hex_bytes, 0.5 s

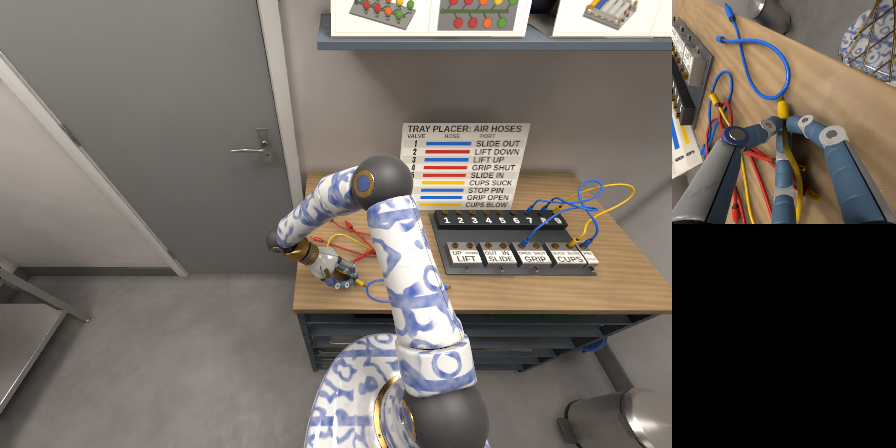R 44 705 390, 72 70 -3, -70 72 3, 6, tips 0 -11 149, 10 6 148, -9 5 147. Base. Head 0 50. Camera 733, 0 77 64, 100 0 0

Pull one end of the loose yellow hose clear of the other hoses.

800800800800800800C5F8007127D88EC83A7ED7318877F9800800800800800
